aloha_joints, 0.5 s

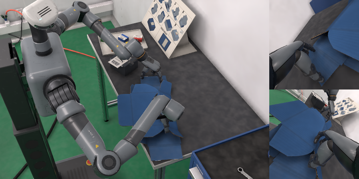R joints 16 60 -19 115 84 -75 -41, 493 -242 46, -1 -8 -100, 25 96 -8, 26, tips 18 17 107, 27 77 109, 6 44 75, -13 40 67. L joints 60 64 -84 112 42 -36 49, 573 108 16, 2 -2 -100, -83 56 -3, 66, tips 17 12 121, 28 -97 126, 6 -44 75, -13 -40 67. Torso joints 664. Base. Camera 51 -1138 1271, 22 67 -70, 94 -33 -2
[1.039, 1.121, -1.468, 1.954, 0.726, -0.632, 0.861, 0.69, 0.017, 0.012, 0.121, 0.028, -0.097, 0.126, 0.006, -0.044, 0.075, -0.013, -0.040, 0.067, 0.274, 1.048, -0.324, 2.006, 1.465, -1.312, -0.709, 0.27, 0.018, 0.017, 0.107, 0.027, 0.077, 0.109, 0.006, 0.044, 0.075, -0.013, 0.040, 0.067, 0.664, 0.000, 0.000, 0.000]

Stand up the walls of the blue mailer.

[1.043, 1.109, -1.474, 1.940, 0.735, -0.637, 0.855, 0.64, 0.018, 0.008, 0.123, 0.028, -0.098, 0.125, 0.006, -0.044, 0.075, -0.013, -0.040, 0.067, 0.278, 1.045, -0.338, 1.990, 1.451, -1.313, -0.715, 0.27, 0.017, 0.017, 0.107, 0.027, 0.074, 0.111, 0.006, 0.044, 0.075, -0.013, 0.040, 0.067, 0.663, 0.000, 0.000, 0.000]
